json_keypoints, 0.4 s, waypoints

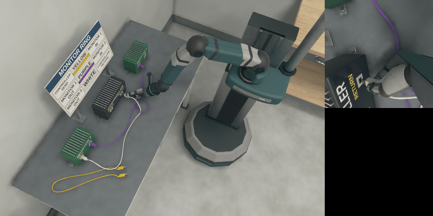R 364 -588 43, 60 -80 -9, -21 -5 -98, 3, tips 21 33 125, 16 57 126, 7 45 63. Base. Camera 1023 -106 1454, -43 -17 -89, -43 90 3
{"arm": {"points": [292.3, -492.0, 54.0, 366.5, -587.0, 54.5, 361.7, -588.1, 31.9], "thumb": [20.8, 32.9, 125.4], "index": [15.8, 57.0, 126.1], "middle": [6.8, 44.9, 63.5]}, "base": [0.0, 0.0, 0.000]}

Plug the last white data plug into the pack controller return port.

{"arm": {"points": [291.8, -493.4, 54.7, 365.6, -588.5, 53.5, 361.3, -589.5, 34.0], "thumb": [19.7, 39.3, 123.8], "index": [16.8, 49.2, 123.7], "middle": [6.8, 44.9, 63.6]}}
